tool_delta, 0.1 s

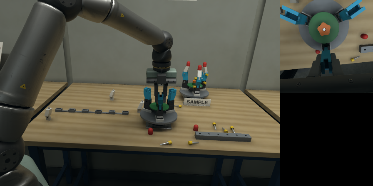R 90 321 752, 4 100 0, 100 -4 -5, 20. Base. Camera 465, 1 37 93, 100 -3 0

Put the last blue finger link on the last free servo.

R500502504504500500480 B500500500
